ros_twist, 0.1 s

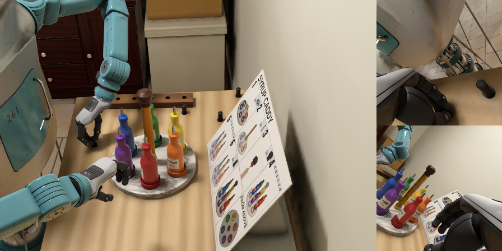R 422 -148 193, 16 38 -91, 38 83 41, 30, tips 15 24 124, 24 69 125, 6 69 125. L 212 178 25, 1 -6 -100, 53 85 -4, 5, tips 16 -36 124, 23 -51 125, 6 -60 125. Base. Camera 789 -874 1026, -20 74 -64, 97 23 -4

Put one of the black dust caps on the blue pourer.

right_twist: {linear: {x: 0.000, y: 0.000, z: 0.000}, angular: {x: 0.00, y: 0.00, z: 0.00}}
right_gripper: {position: 0.030}
right_thumb: {thumb_x: 0.000, thumb_y: 0.000, thumb_z: 0.000}
right_index: {index_x: 0.000, index_y: 0.000, index_z: 0.000}
right_middle: {middle_x: 0.000, middle_y: 0.000, middle_z: 0.000}
left_twist: {linear: {x: 0.000, y: 0.000, z: 0.000}, angular: {x: 0.00, y: 0.00, z: 0.00}}
left_gripper: {position: 0.010}
left_thumb: {thumb_x: 0.000, thumb_y: 0.010, thumb_z: 0.000}
left_index: {index_x: -0.001, index_y: -0.010, index_z: 0.001}
left_middle: {middle_x: 0.000, middle_y: -0.012, middle_z: 0.000}
cmd_vel: {linear: {x: 0.000, y: 0.000}, angular: {z: 0.00}}
